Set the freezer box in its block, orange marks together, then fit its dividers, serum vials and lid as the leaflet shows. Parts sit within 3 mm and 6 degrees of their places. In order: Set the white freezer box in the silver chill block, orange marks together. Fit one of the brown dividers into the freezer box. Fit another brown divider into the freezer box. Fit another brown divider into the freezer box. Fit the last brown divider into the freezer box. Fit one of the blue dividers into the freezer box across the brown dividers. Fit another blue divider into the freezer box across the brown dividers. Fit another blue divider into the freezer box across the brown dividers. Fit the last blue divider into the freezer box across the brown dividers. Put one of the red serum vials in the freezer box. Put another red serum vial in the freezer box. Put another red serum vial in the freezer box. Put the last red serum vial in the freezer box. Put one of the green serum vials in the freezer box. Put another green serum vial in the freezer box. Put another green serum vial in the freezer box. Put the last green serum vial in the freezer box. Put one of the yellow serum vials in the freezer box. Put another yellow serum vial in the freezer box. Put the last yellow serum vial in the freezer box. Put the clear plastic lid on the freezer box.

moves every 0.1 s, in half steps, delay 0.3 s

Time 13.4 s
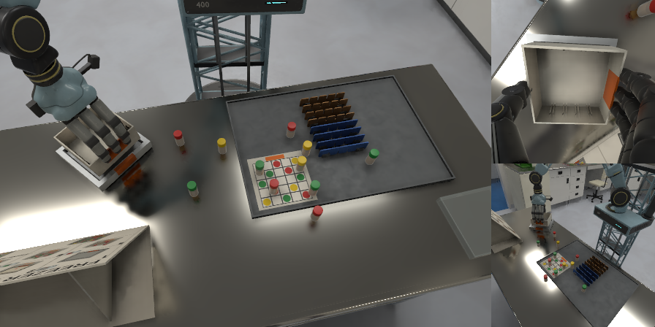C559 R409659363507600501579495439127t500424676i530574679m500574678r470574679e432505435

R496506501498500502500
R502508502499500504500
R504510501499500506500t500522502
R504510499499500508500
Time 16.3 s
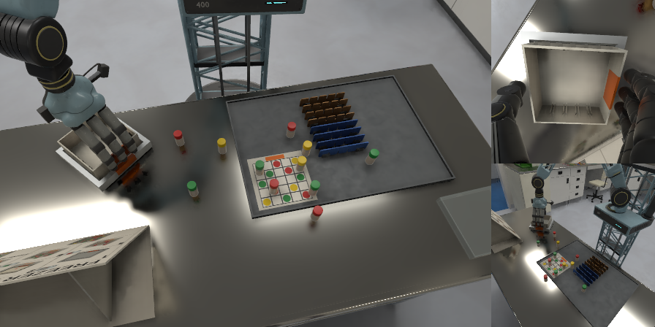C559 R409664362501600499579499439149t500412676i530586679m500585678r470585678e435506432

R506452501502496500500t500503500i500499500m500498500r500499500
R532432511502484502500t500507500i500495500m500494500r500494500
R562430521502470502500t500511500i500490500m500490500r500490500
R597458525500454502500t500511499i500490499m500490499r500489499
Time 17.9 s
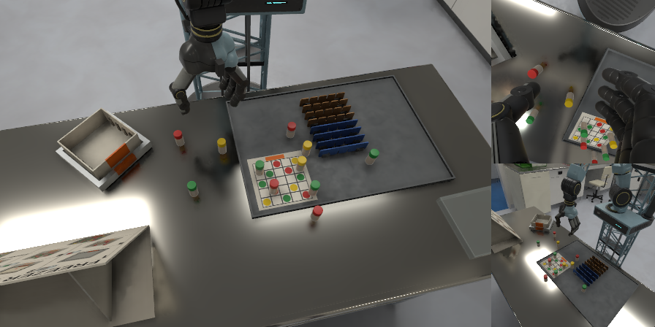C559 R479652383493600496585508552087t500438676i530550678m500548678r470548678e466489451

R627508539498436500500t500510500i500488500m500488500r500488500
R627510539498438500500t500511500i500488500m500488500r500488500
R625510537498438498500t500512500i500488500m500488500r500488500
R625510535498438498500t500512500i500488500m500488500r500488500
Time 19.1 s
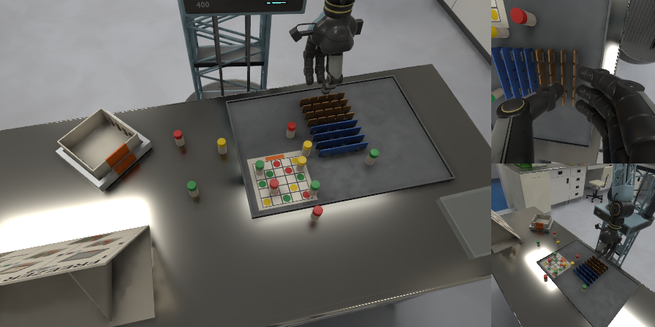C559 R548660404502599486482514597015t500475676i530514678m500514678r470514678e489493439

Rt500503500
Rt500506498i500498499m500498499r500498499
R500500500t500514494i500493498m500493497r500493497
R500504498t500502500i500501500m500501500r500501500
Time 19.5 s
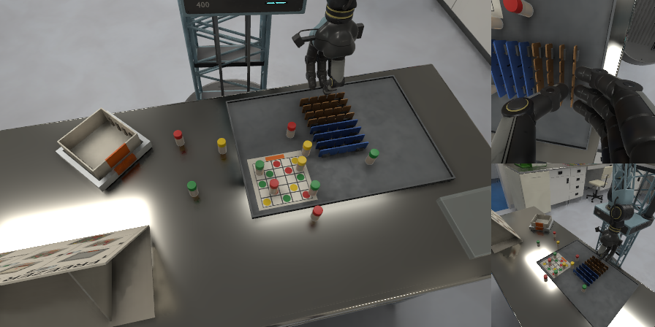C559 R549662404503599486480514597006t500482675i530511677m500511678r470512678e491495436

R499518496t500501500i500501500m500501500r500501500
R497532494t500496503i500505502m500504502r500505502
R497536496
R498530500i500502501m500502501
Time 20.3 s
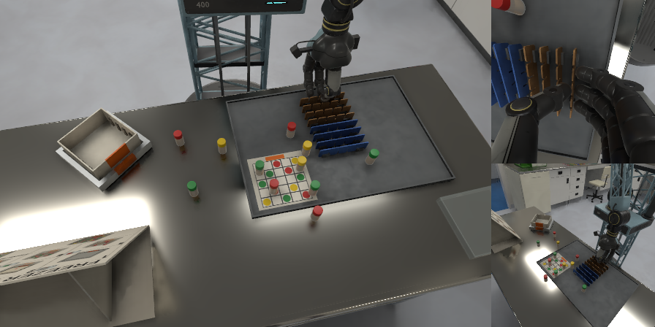C559 R549670403503599486480514597004t500485676i530513678m500513678r470513678e496498430

R500502500500498500500i500495500m500495500r500495500
Rm500495500
Ri500495500m500495500r500495500
R500500500502500500500t500503499i500500499m500499499r500500499
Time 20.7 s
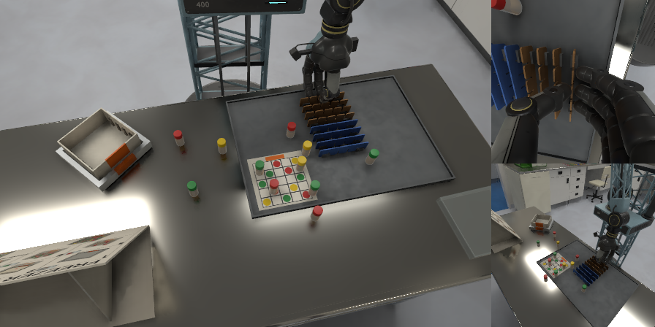C559 R549671403503599486480515597003t500486675i530512678m500512678r470512678e498499429

R501498496510500502500t500507497i500498498m500498498r500499498
R501496494519500505500t500512495i500497497m500497497r500497497e459520458
R501492494525500504500i500496498m500496498r500496498
R502486498523500503500t500509496m500495498r500495498
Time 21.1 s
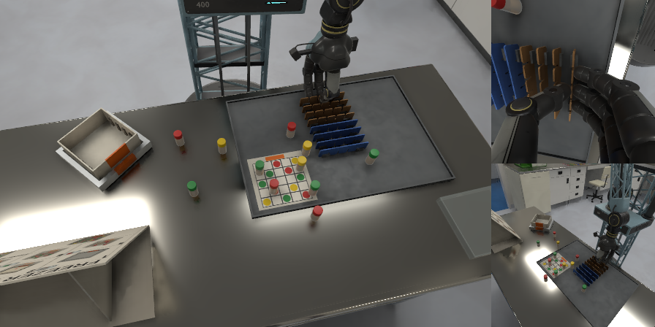C559 R549671403503599487479514597000t500485676i530509678m500509678r470509678e498499429

R502476498514500502500i500495498
R500462500t500508497
R496436503500502500500
R481420497500508500500
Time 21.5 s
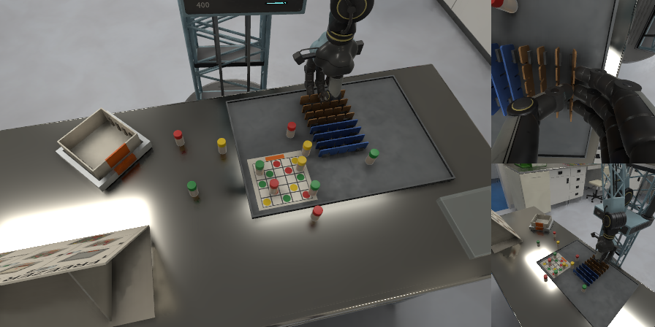C559 R549669403500600502479498598000t500488675i530510677m500509677r470509677e488503420

R443432487502526500500
R407458476502544502500
R384480470502556502500
R378494468500560502500
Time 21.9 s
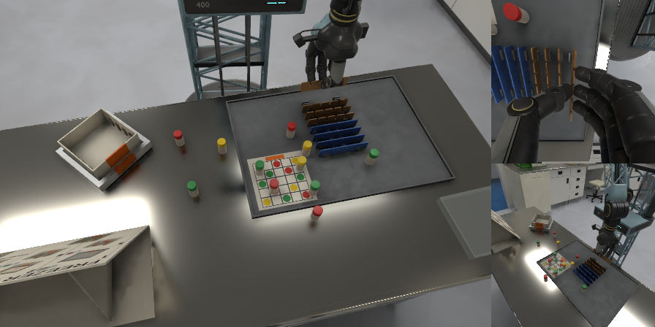C559 R546655402500600503484497599000t500488675i530510677m500509677r470509677e480498429

R376496473500560502500
R375494477502560502500
R375494475502560502500
R372498473501560504500
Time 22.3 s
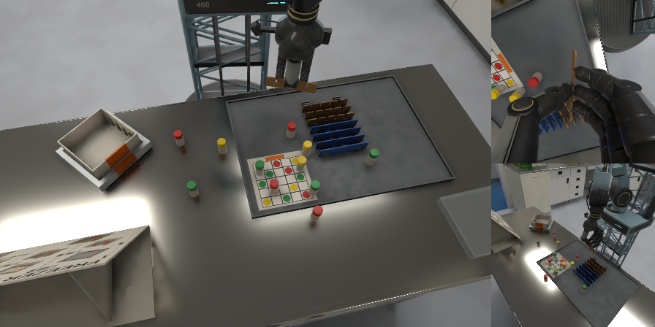C559 R522651396500600503525497597000t500488675i530510677m500509677r470509677e471492442

R368496472501560504500
R366494472500560502500
R366498470502558502500
R370502470503558504500
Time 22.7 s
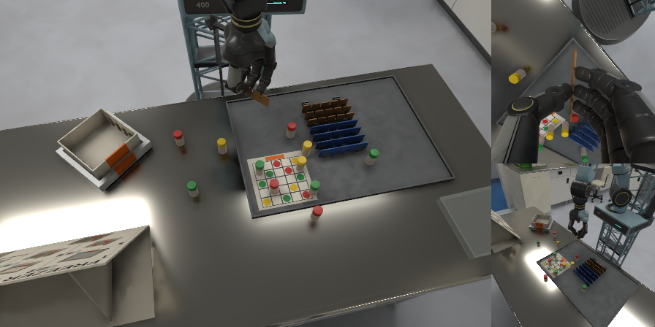C559 R495650390502600504565496576000t500488675i530510677m500509677r470509677e465489451

R371504467503560504500
R371502467501560504500
R371502467500560502500
R373502467500560502500
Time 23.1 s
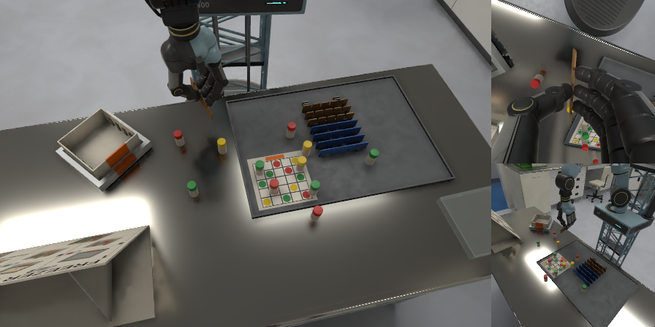C559 R467650384504600505591495541000t500488675i530510677m500509677r470509677e457490453

R374500469502560502500
R374500471502560502500
R379502474500560502500
R383504476500556502500
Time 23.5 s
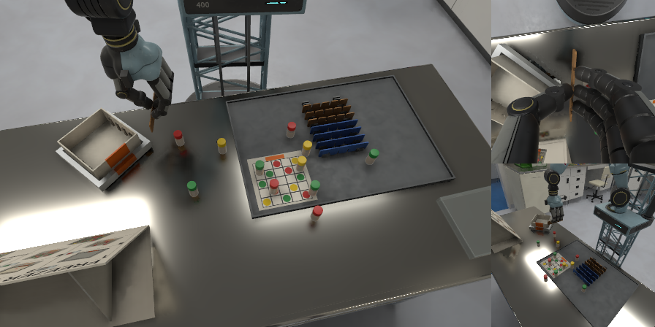C559 R439650377506600504600494497000t500488675i530510677m500509677r470509677e448493450

R399506477500548502500
R416506481500538502500
R441508487500526502500
R462510492500518502500
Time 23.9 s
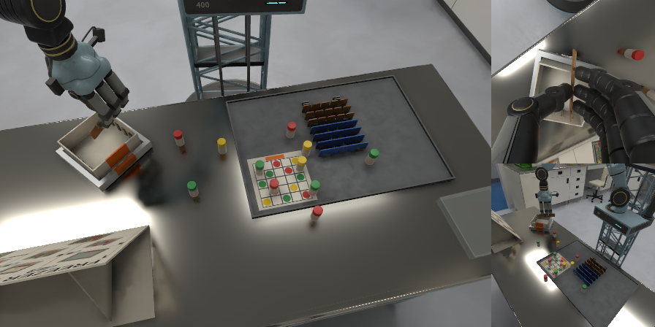C559 R414651371507600503589495455000t500488675i530510677m500509677r470509677e438498445

R479512495
R492512499500504500500
R498508500
hold
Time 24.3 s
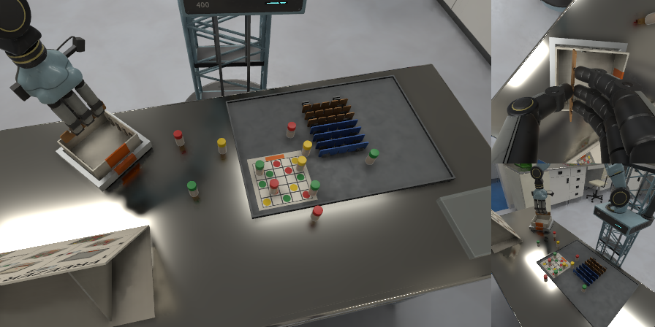C559 R402653368507600502580495440000t500488675i530510677m500509677r470509677e433502441

hold
hold
R500502502498500502500
R501504504
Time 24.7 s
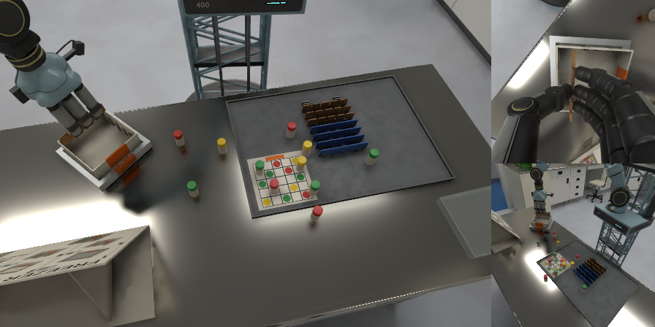C559 R401654368508600502579495439000t500488675i530510677m500509677r470509677e431503440

R501504504498500500500
R500506502
R500508500
R497508496
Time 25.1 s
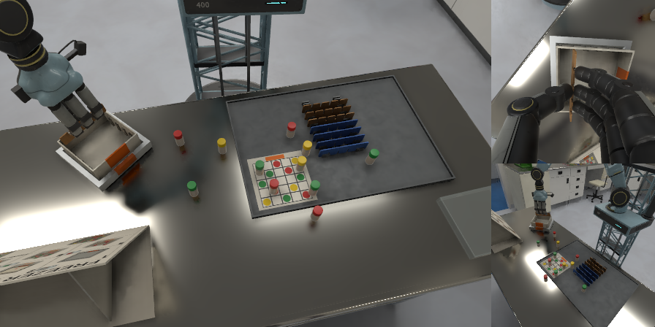C559 R402655368506600501579495439000t500488675i530510677m500509677r470509677e432503441

R495506495
R495506497
R498510500498500502500
R500512502496500503500
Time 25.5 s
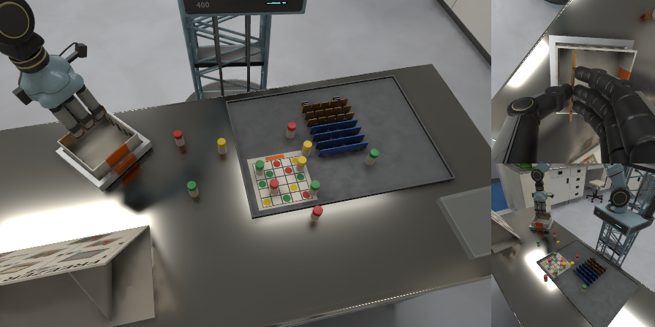C559 R401656368507600501579495439000t500488675i530510677m500509677r470509677e431503440

R501510504495500505500
R501510504493500505500
R503510504
R500510502
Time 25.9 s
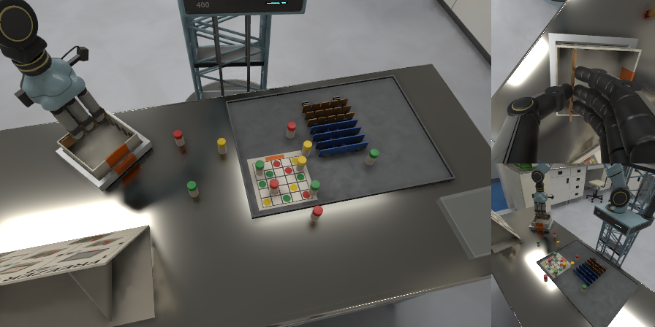C559 R401659368506600499579495439000t500488675i530510677m500509677r470509677e430504439

R500510498
R502512498
R500510500
R500506500
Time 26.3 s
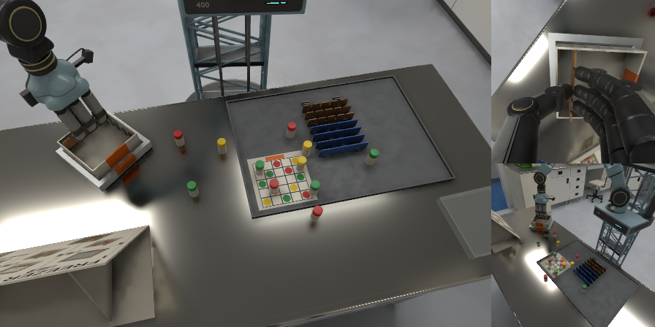C559 R401661369504600496579495439000t500488675i530510677m500509677r470509677e431504440

hold
hold
R502500500i500496499r500496499
Rt500503498i500498499m500498499r500498499
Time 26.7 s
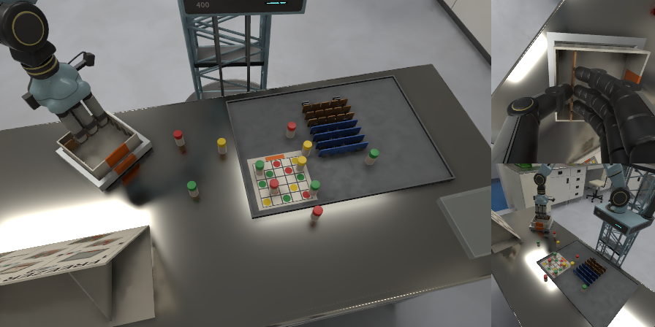C559 R401662368504600496579495439000t500488675i530510677m500509677r470509677e430505439

R502500500t500499500i500501500m500501500r500500499
Rr500501500
Rt500499500i500501500m500501500
Rt500499500i500501500m500501500r500501500
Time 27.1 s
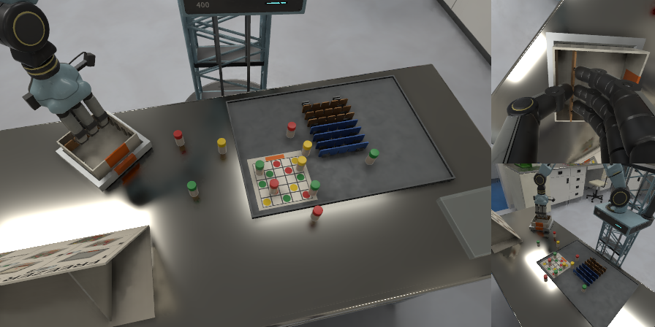C559 R401662368504600496579495439000t500488675i530510677m500509678r470509677e430505439

Rt500498500i500502500m500502500r500502500
Rt500497500i500503500m500503500r500503500
Ri500502500m500502500r500502500
Rt500497500
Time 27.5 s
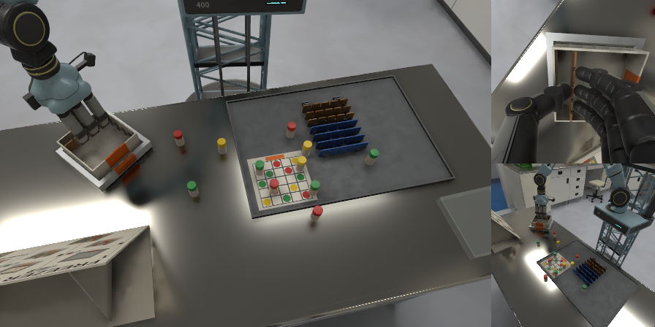C559 R401662368504600496579495439001t500486675i530511678m500511678r470511677e430505439

R500500500t500497500
R500496500
R502476500
R508456501500496500500t500497502r500500501
